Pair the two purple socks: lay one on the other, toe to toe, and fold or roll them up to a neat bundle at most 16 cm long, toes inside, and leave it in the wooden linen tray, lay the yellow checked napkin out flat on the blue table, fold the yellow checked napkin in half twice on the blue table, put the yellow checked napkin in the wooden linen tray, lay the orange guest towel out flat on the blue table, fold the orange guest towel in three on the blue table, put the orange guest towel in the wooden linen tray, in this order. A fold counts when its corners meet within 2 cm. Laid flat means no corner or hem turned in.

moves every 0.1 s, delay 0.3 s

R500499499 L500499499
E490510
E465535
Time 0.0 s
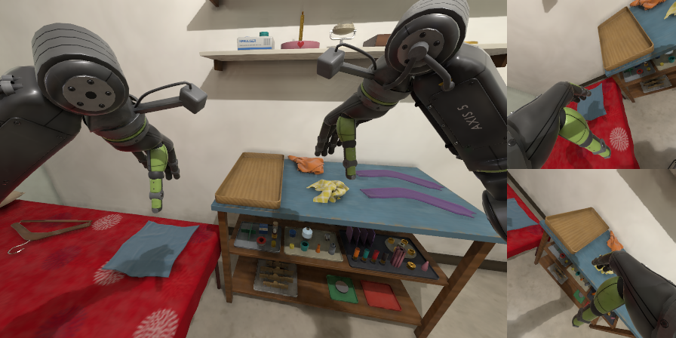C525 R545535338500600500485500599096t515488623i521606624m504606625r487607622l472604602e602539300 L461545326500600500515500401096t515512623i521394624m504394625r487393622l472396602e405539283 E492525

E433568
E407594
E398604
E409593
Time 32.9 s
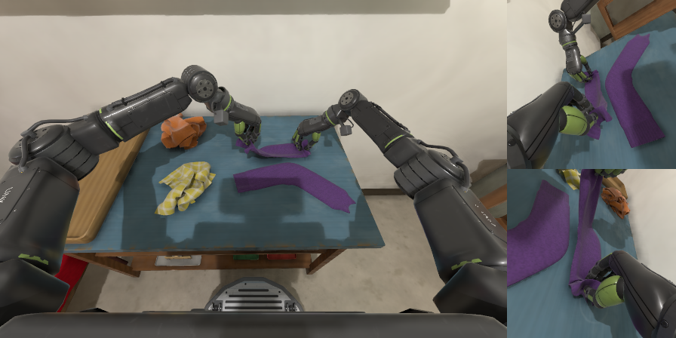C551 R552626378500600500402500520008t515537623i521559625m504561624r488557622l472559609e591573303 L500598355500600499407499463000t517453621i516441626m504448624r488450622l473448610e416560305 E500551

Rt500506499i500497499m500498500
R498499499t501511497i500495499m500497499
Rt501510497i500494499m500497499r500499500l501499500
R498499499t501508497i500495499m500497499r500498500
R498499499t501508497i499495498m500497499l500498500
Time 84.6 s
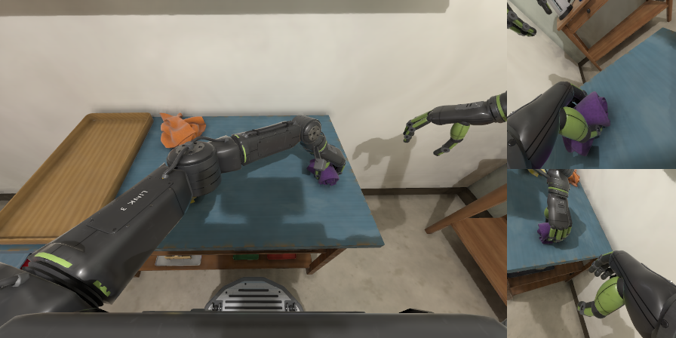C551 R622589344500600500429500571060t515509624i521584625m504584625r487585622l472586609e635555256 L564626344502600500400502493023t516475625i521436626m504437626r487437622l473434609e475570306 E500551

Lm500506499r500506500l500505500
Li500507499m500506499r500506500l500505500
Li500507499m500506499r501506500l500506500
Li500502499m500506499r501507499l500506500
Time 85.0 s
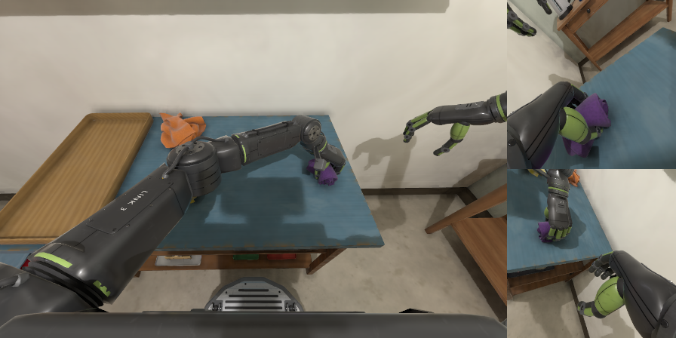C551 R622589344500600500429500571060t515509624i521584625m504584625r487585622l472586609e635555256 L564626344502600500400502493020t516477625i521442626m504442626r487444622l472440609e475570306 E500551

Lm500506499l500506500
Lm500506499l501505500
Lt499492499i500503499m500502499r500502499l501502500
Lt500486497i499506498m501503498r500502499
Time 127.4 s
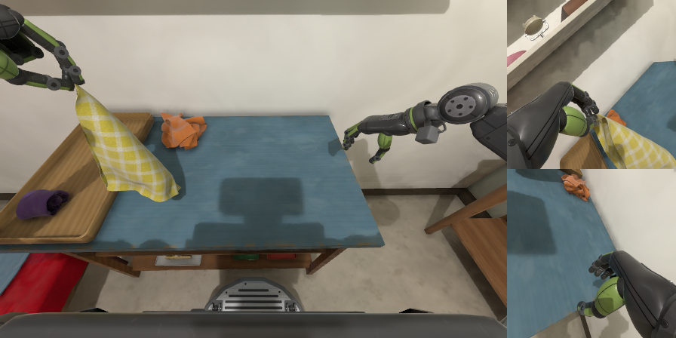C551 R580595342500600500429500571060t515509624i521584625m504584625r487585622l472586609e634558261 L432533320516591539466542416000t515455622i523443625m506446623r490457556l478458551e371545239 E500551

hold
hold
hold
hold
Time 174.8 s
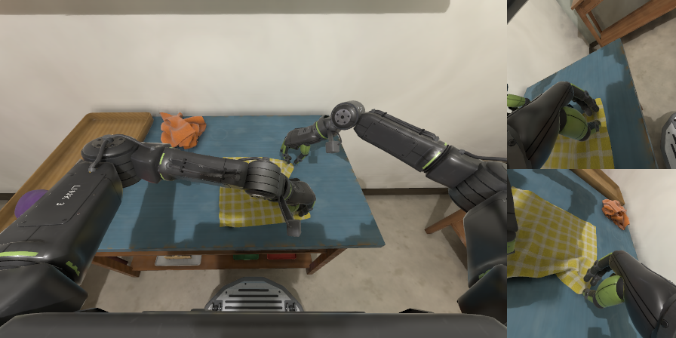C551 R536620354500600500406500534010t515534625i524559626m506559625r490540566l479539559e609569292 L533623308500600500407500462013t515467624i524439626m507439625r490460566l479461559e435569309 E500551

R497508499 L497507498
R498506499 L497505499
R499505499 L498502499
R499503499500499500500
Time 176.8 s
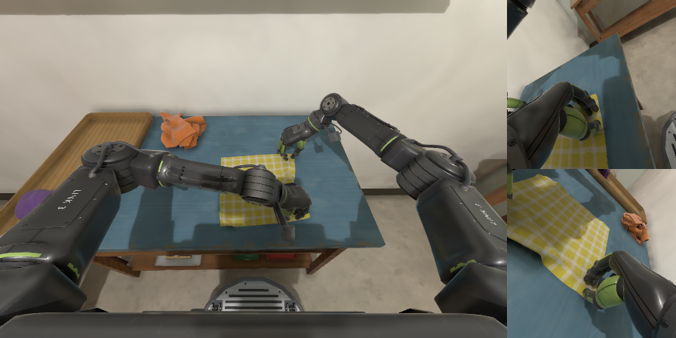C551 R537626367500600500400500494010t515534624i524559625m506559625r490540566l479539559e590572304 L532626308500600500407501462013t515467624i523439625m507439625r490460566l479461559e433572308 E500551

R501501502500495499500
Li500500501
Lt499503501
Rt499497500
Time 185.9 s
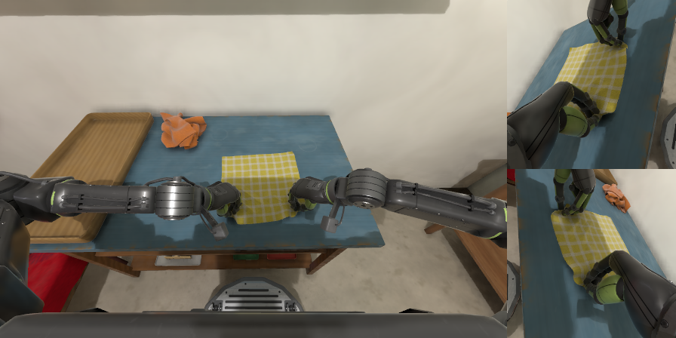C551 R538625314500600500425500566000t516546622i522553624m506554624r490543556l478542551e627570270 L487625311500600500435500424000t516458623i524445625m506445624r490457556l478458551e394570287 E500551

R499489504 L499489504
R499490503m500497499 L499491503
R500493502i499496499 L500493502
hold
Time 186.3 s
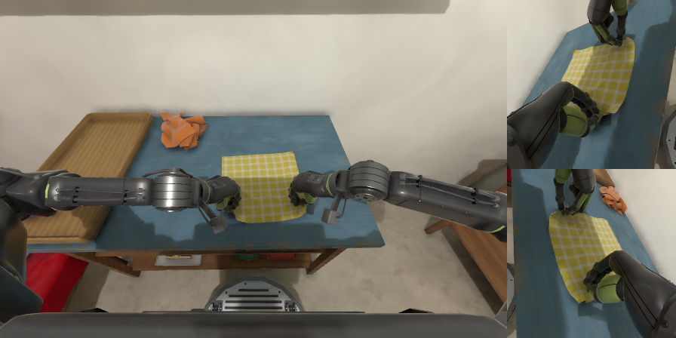C551 R538620317500600500425500566000t516548621i523553624m506552623r490543556l478542551e627569272 L486620313500600500435500424000t516458623i524445625m506445624r490457556l478458551e394567287 E500551

L500498499
L500499499
hold
Rt501505498m500498499
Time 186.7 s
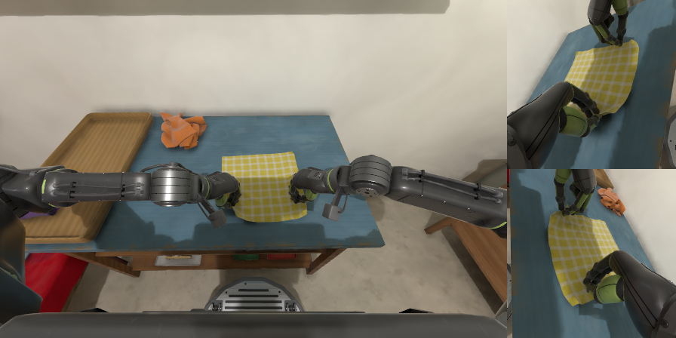C551 R538619317500600500425500566000t516548621i523553624m506551623r490543556l478542551e627568272 L487619314500600500435500424000t516458623i524445625m506445624r490457556l478458551e394566288 E500551

Rt500499500i500500499m500502500r500499502l501499502
R500500498501499500500t499487503i501508501m500510502r500498506l501498505
R499501497t499482503i501511501m500514502r500498509
R499501497501500501500i500511501m500511502
R499501497t500485500i500512500m500511500r500500504l500500502
R500501497501500501500t500492500i500507500m500506500
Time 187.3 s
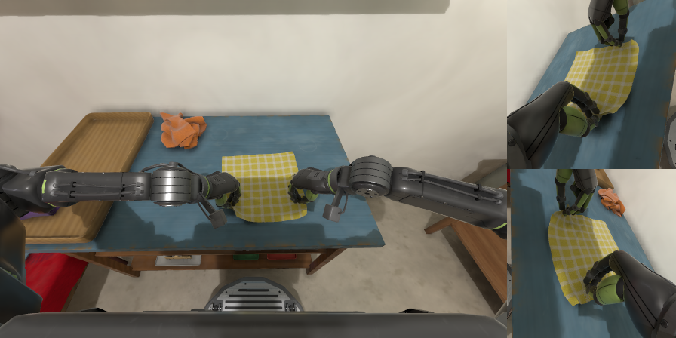C551 R538620317500600501424499565007t515537624i524559625m506560625r490540562l479540555e627569271 L487619313500600500435500424000t516458623i524445625m506445624r490457556l478458551e394566288 E500551

R500502497501500501500t500489500i500511500m500510500l500500502
R500503498l500500502
R500503499
R500504500m500502500
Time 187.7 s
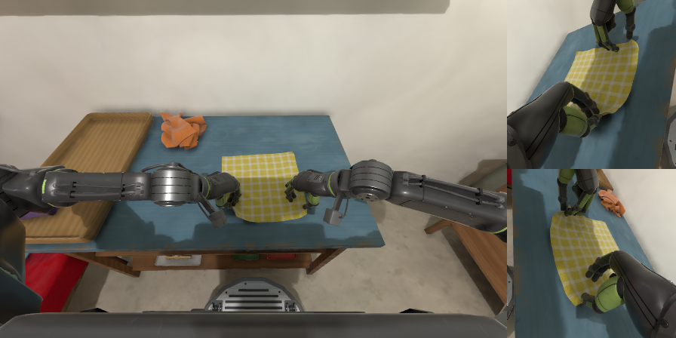C551 R538621316498600502424497565033t515523624i524571625m506571625r490540566l479540557e628569270 L487619313500600500435500424000t516458623i524445625m506445624r490457556l478458551e394566288 E500551

R500506499l500499501
R500507499
R500507499
R499506499
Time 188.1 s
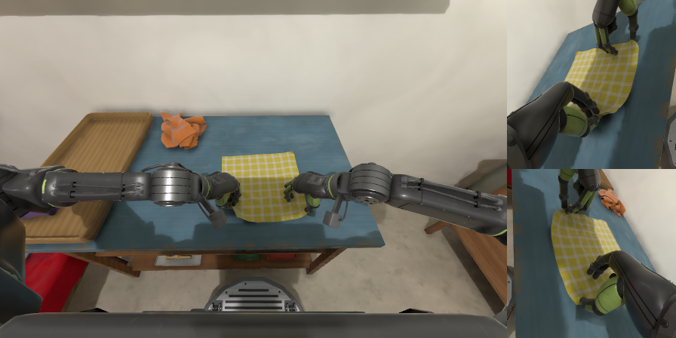C551 R538623316498600502424497565043t515518624i524577625m506576625r490540566l478539559e627570270 L487619313500600500435500424000t516458623i524445625m506445624r490457556l478458551e394566288 E500551

R499505499
R499503499t500502500i500499500m500499500
R499501500t501507499i500497500m500497499r500500499l501501499
R499501501t501505500i500495500m500496500r500500501l501500500
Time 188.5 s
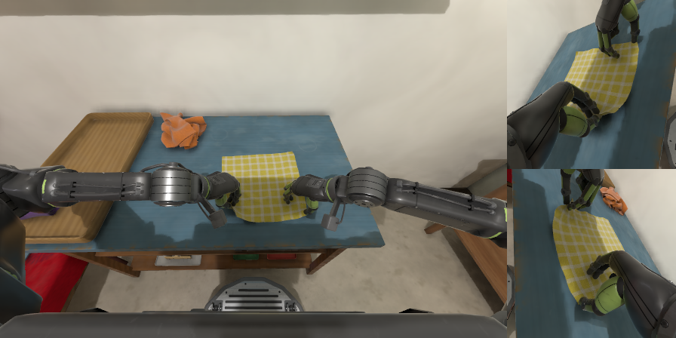C551 R538626316498600502424497565044t515517624i524577625m506576625r490540566l478539560e627571269 L487619313500600500435500424000t516458623i524445625m506445624r490457556l478458551e394566288 E500551

R498501502t501503500i500499500m500499500r500500501
Rt501507499i500497500m500497500r500500499l500500499
R498501501t500501500i500499500m501500500r501500500l500501500
R498501501t500505499i500497499m500497499r500500499l500500499
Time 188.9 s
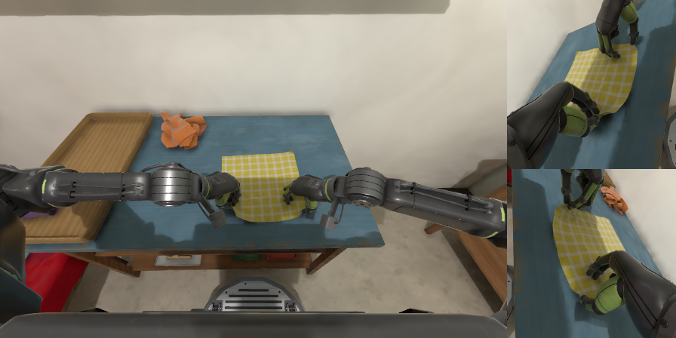C551 R537626316498600502424497565037t515521624i524573625m506573625r490540566l479539560e627572270 L487619314500600500435500424000t516458623i524445625m506445624r490457556l478458551e394566288 E500551

R498500501t501509498i499494499m500495499r500500497l500500498
R498501501t501513497i499493499m499493498
R498500501r500500497l501500497
R499499501t500507499i500496500m500496500r500500497l501501498
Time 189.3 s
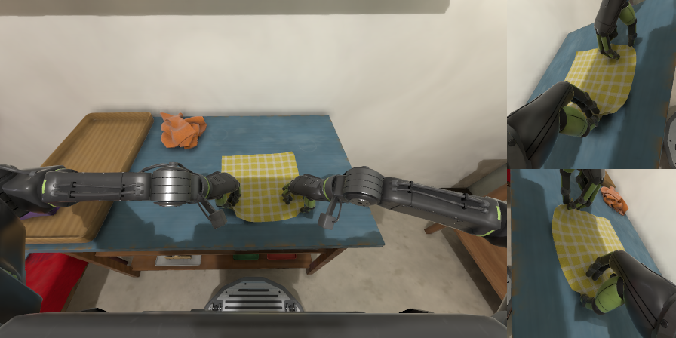C551 R536626317498600502424497565025t516528623i523568624m506569624r490540564l479539558e626572271 L487619314500600500435500424000t516458623i524445625m506445624r490457556l478458551e394566288 E500551

Rt499495503i501499501m501499502r500500504l500500503
Rt499491503i501504501m500504502
Rt500499501i501500500m500500501r500500503l500500503
R500500499t501507498i499495499m500495498r500500497l500500498
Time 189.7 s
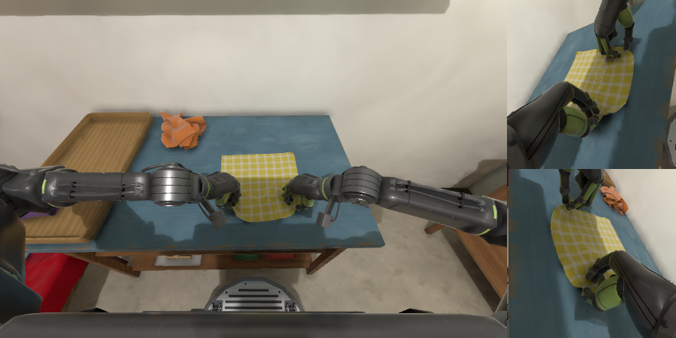C551 R536627317498600502424497565014t516535622i523564624m506564624r490540562l479540556e626572271 L487619313500600500435500424000t516458623i524445625m506445624r490457556l478458551e394566288 E500551

Rt501512497i499492499m500493498r500500497
Rm500495498r500500497l501500497
Rt499491503i501504501m500503502r500500502l500500502
Rr500500502l500500502
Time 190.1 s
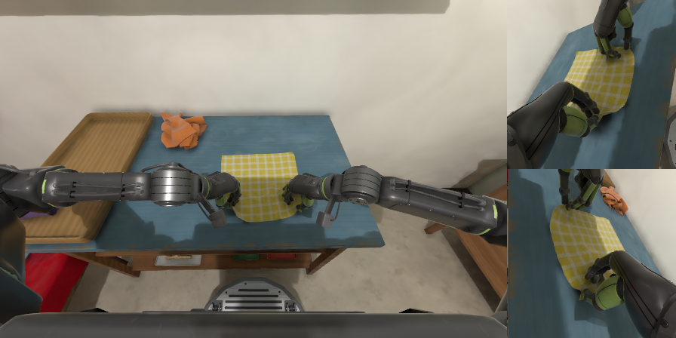C551 R536627317498600502424497565005t516540621i523560624m506561623r490540563l479539557e626572272 L487619313500600500435500424000t516458623i524445625m506445624r490457556l478458551e394566288 E500551

hold
Rt499493501r500500502l500500501
Rt500494501l500500501
Rt500494501
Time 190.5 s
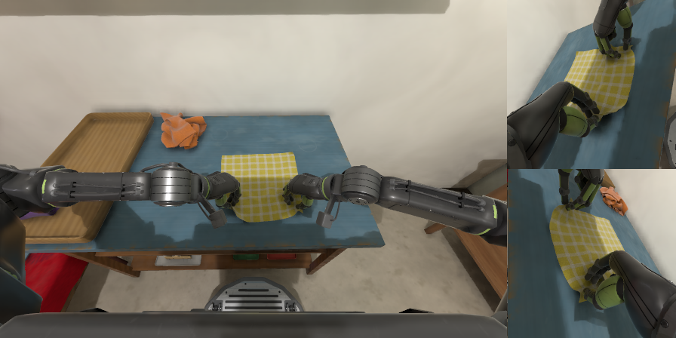C551 R536626318498600502424497565018t515532624i524564625m506564625r490540565l479539559e626572272 L487619314500600500435500424000t516458623i524445625m506445624r490457556l478458551e394566288 E500551

hold
Rt500489501i500505500m500505500
R501500498499500498500t500489500
R502500496498500497500t500485500i500508500m500508500
R503499496t500488500
R503499496t500488499i500507500m500507500
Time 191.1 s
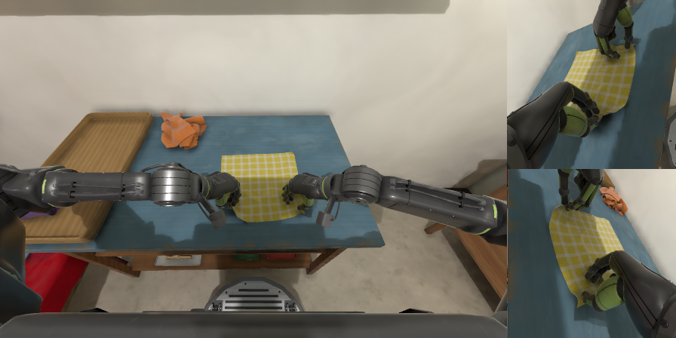C551 R536626318499600502424498565029t515524624i524568625m506568625r490540566l479539559e625572272 L487619314500600500435500424000t516458623i524445625m506445624r490457556l478458551e394566288 E500551

R504499496t500496500m500505500
R503499497501500501500t500502500
R502501498502500503500t500505500m500502500
R500502498503500503500i500499500m500498500
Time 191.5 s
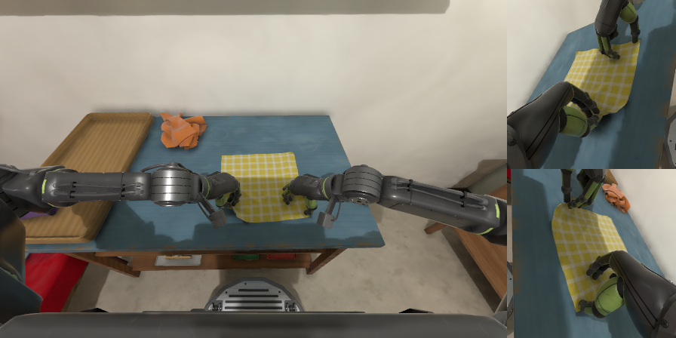C551 R538626316500600500424500565050t515511624i524576625m506576625r490540566l479539559e626572271 L487619313500600500435500424000t516458623i524445625m506445624r490457556l478458551e394566288 E500551

Rt500504500i500501500m500501500
Rt501502500i499500500m500499500
R499502501500500501500t501507500i500498500m500498499r500500499l500500499
R498502501t501512500i500495500m500495499r500500497l501500497
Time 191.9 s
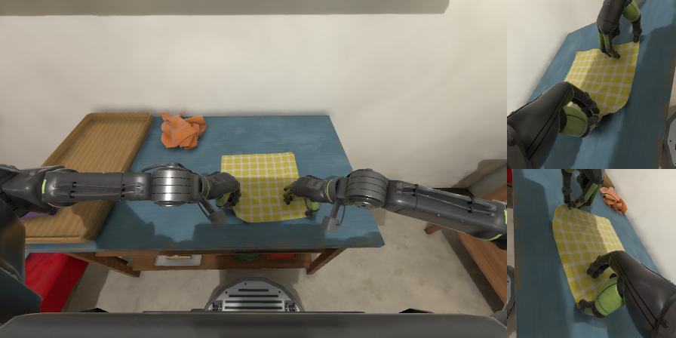C551 R538626316497600503424496565048t514513624i524577625m506577625r490540566l479539559e627571269 L487619314500600500435500424000t516458623i524445625m506445624r490457556l478458551e394566288 E500551

R497502502t501516498i500493499m500494498
R497502502501500501500t501511499m500496499r500500497l501501497
R497502502t501511498i499494499m500494499r500500497l500500498e499499502
R497501501501500501500t501504500i500497500m500496500r500500497l500500498
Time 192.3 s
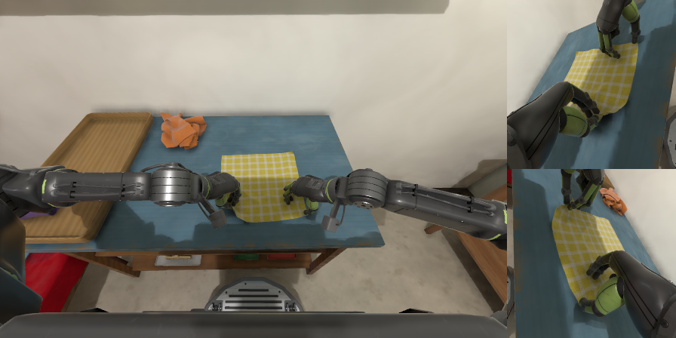C551 R537626316497600503424496565036t515522624i524572625m506572624r490540564l479539557e627572270 L487619314500600500435500424000t516458623i524445625m506445624r490457556l478458551e394566288 E500551

R497501501501500501500t501507499i500495500m500495500r500500497l500500498
R498501501501500501500t500502500i500497500r500500497l500501498
R498501502501500501500t501506499i500495500m500495500l500501498
R498500502501500501500t500506499i500495499m500495499r500501498l500501498
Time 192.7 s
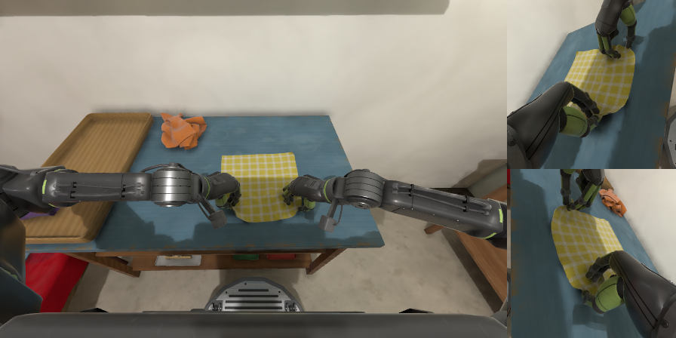C551 R536627317496600504424494565021t516531622i523567624m506567624r490540560l479540554e627572270 L487619314500600500435500424000t516458623i524445625m506445624r490457556l478458551e394566288 E500551

Rt500506499r500501498
Rt500505499i500496499m500496499l500501499
Rt500503500m500497500r500501499l500501499
Rt500501501i500499501
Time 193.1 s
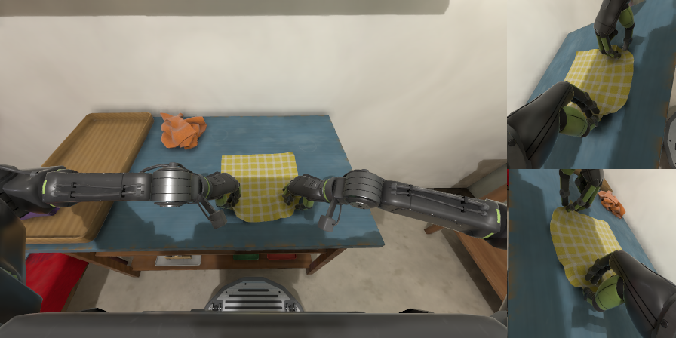C551 R536627318495600505424493565009t516537621i523561624m506561623r490541558l479541552e626572270 L487619313500600500435500424000t516458623i524445625m506445624r490457556l478458551e394566288 E500551

Rt500498501m500500501r499501499
Rm500500501r499501499
Rt499497501r499501500
R500499499t499496502i500501501m500501501r500500501l500499501
R500498499t499492502i500505501m500505501r500499504l501498505
R500497499t499490502i500507501m500507501r500498508l501498507
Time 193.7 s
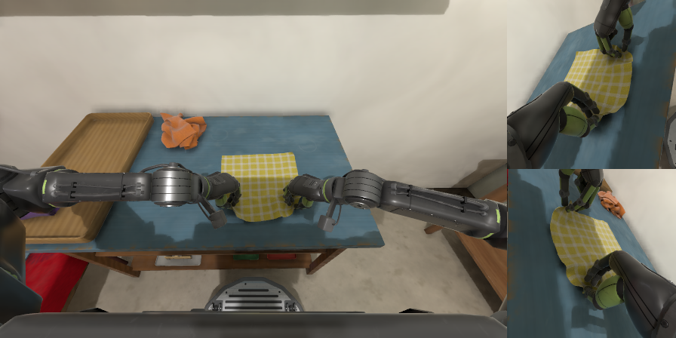C551 R536627318494600505424492565005t516538622i523559624m506559624r490542556l478542551e626572270 L487619313500600500435500424000t516458623i524445625m506445624r490457556l478458551e394566288 E500551

R500496500t500489502i500507501m500507501r500499505
R498496501t500488501i500507500m500507500l500499504
R495497502499500499500t500493500m500505500r500500502l500500502
R492497504t500494500i500506500m500506500
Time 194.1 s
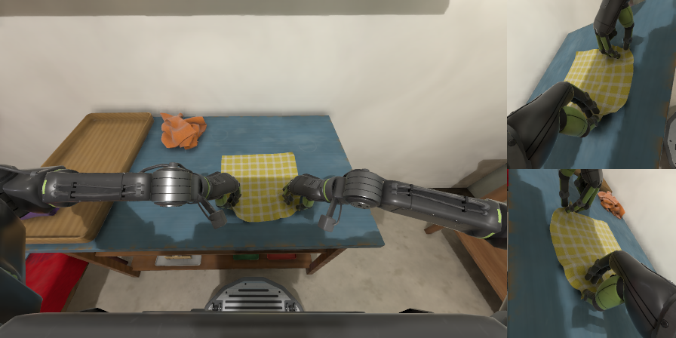C551 R536626318495600505424493565024t515527624i523566626m506567625r490540563l479540558e627572270 L487619313500600500435500424000t516458623i524445625m506445624r490457556l478458551e394566288 E500551

R491498505499500498500r500500502l500500501
R492498504499500498500t500494500i500507500m500506500r500500502
R494499503499500499500
R497500502
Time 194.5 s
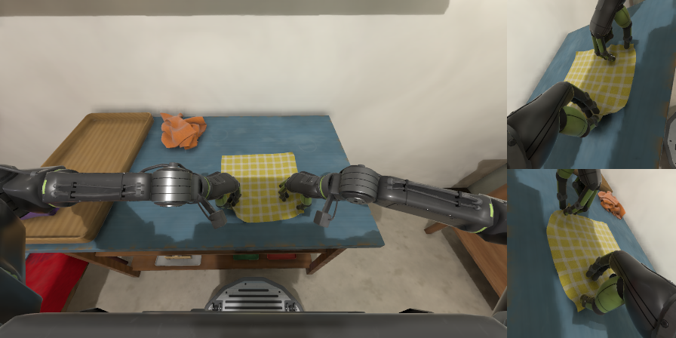C551 R533625319496600504424495565037t515521624i523572626m506573625r490540565l479539559e624573274 L487619313500600500435500424000t516458623i524445625m506445624r490457556l478458551e394566288 E500551

R499501500
R500502499m500501500
R500503499
R500503499
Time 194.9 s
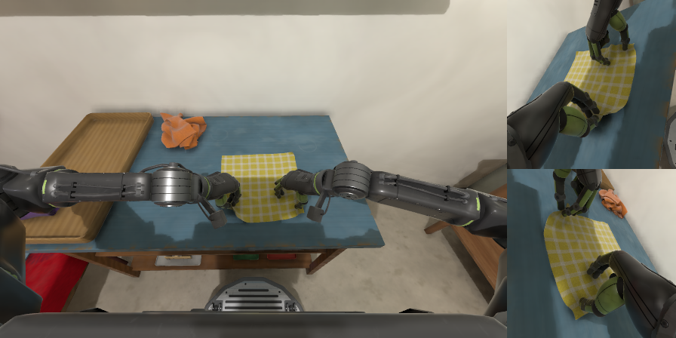C551 R531626320497600503424496565046t515516624i523577625m506577625r490540566l478539560e622574276 L487619313500600500435500424000t516458623i524445625m506445624r490457556l478458551e394566288 E500551

R500503499t500501500
R501504499t501507500i500497500m500497500r500500499l500500499
Rt501512499i500494499m500494499r500500497l501500497
R501504498t501516498i500493499m500493499
Rt501515498i500494499m500494499r500500497
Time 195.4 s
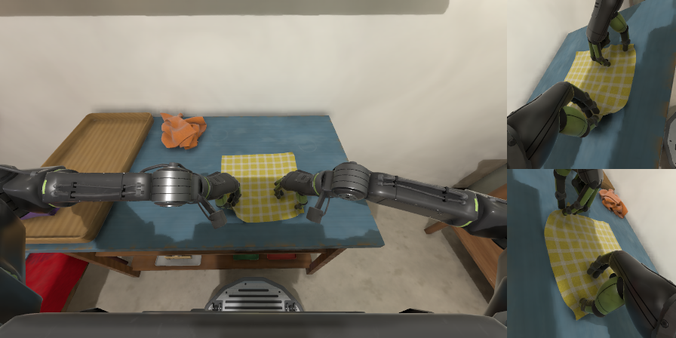C551 R531626321497600503424496565046t515516624i523577625m506577625r490540566l478539560e622574276 L487619314500600500435500424000t516458623i524445625m506445624r490457556l478458551e394566288 E500551

R501503499501500501500t501511498i500494499m500495499r500500497l501500497
Rt501507499i500495500m500495499
R501502498t501505499i500495499m500495499r500500497
R501501498501501501500t500504500i500496500m500496500r500501497l500500498
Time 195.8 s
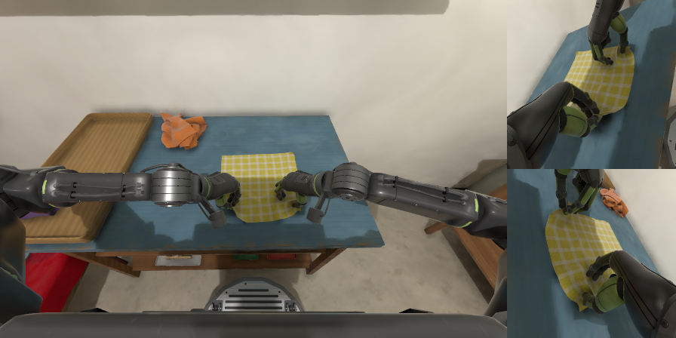C551 R532627320497600503424496565023t515531622i523570624m506570624r490540563l479539557e622574276 L487619314500600500435500424000t516458623i524445625m506445624r490457556l478458551e394566288 E500551

R501501498t500504500i500496500m500496500l500500498
R501501498i499496500m500497500r500501497l500501498
R501501498t500504499i499496499m500496499
R501501498500500501500i500496499m500496499r500501498l500501499
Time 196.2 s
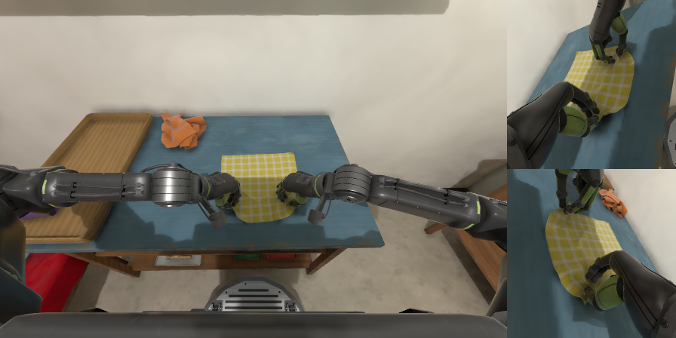C551 R532627320496600504425494565010t516538621i523564624m506564623r490541559l479539553e623574275 L487619314500600500435500424000t516458623i524445625m506445624r490457556l478458551e394566288 E500551

R501501498t500503500i500497500l500501499
R502501498t501503500i500497500r500501499
Ri500497500m500498501r500501499l500501499
R501501499500500500500
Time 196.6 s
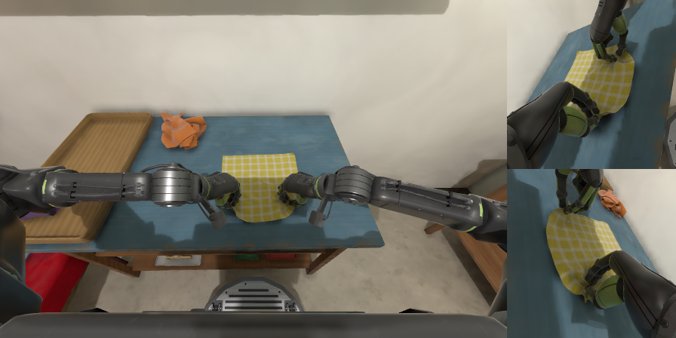C551 R532627320495600504425493565004t516541621i523560624m506559623r490541557l479540552e624574274 L487619313500600500435500424000t516458623i524445625m506445624r490457556l478458551e394566288 E500551

Rt500499501m500499501r499501499
Rt500498501i500498500
Rt500496502i500499501m500501501r500500501l500500501
Rt499495502i500500501r500499502l500499502
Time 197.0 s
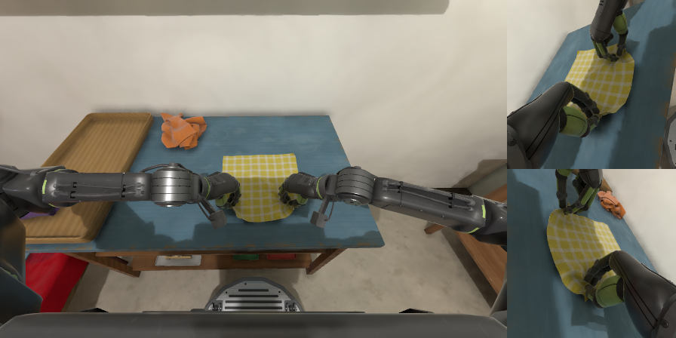C551 R532627320494600505425493565001t516542622i523559624m506558624r490543556l478542551e624574273 L487619314500600500435500424000t516458623i524445625m506445624r490457556l478458551e394566288 E500551

Rr500499503l501499503
Rl501499502
R502502498500500499500t500495501i500501500m500501500r500500502l501499502
R504501496t500493502i500502501m500502501r500499504l501498503
R505501495499500498500t499483502i500511500m500511501r500500504l501498503
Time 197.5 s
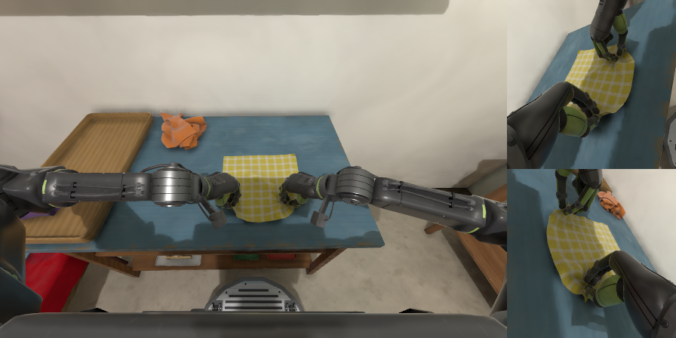C551 R532627320494600505425493565002t516541622i523558625m506559624r490542559l479541553e624574273 L487619314500600500435500424000t516458623i524445625m506445624r490457556l478458551e394566288 E500551

R505501495498500498500t499489502i500506500m500506501r500500504l500500505
R505501495t499479502i500513500m500513500r500500502
R505501495499500499500t500479501r500500502
R504497496499498498500t500479501l500500501
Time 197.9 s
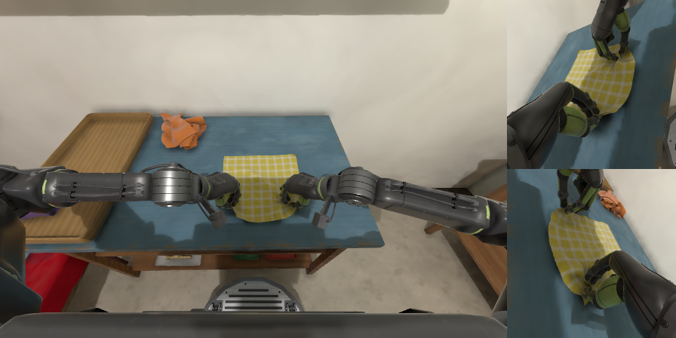C551 R534627318496600503424495565019t515532623i523566625m506567626r490541564l479539558e625573273 L487619314500600500435500424000t516458623i524445625m506445624r490457556l478458551e394566288 E500551

R502493498499494498500t501484500r500499501
R501489500499492499500t500495500r500499501
R501487500499492500500t500505500
R501489499500490500500t500508500
